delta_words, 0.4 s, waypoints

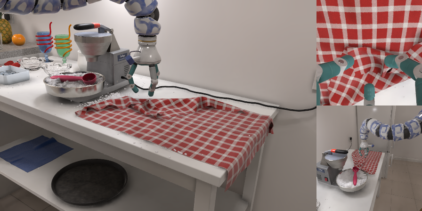R -30 309 946, 0 100 0, -44 0 90, 52, tips 0 -34 147, 30 17 147, -29 17 146. Camera 406, 1 36 93, 100 -3 0

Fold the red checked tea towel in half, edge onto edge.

R right 7 down 9 away 6 cw 16 close 1t500500500i500500500m500500500
